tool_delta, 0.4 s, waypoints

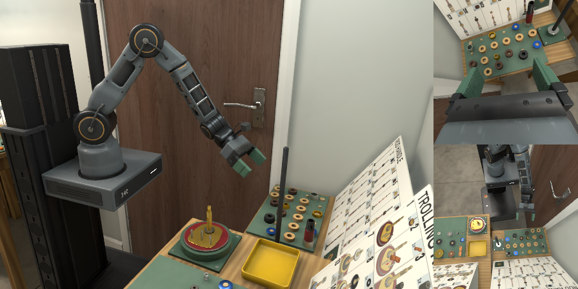R 121 424 894, 69 56 -47, -56 0 -83, 94. Base. Camera 567, 0 37 93, 100 -1 0

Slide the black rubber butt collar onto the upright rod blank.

R497526555494500504452 B500500500
